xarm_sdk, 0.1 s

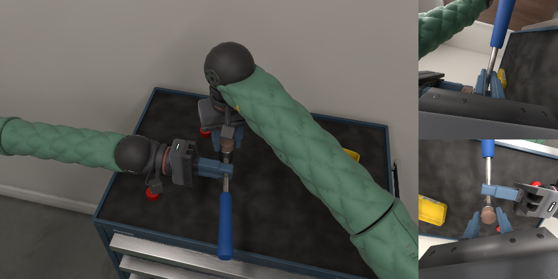R 682 -229 166, 0 -2 -100, -53 85 -2, 35. L 639 -247 127, 15 -99 0, 0 0 -100, 10. Camera 177 -386 817, 59 23 -77, 36 -93 0
right.set_servo_cartesian([682.4, -229.1, 165.6, -179.1, -0.3, -148.2])
right.set_gripper_position(267)
left.set_servo_cartesian([638.9, -246.8, 127.0, -89.7, 0.2, -171.4])
left.set_gripper_position(78)

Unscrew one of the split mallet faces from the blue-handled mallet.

right.set_servo_cartesian([682.3, -229.1, 165.5, -179.1, -0.3, -148.2])
right.set_gripper_position(237)
left.set_servo_cartesian([638.9, -246.7, 127.8, -89.5, -0.3, -171.4])
left.set_gripper_position(0)
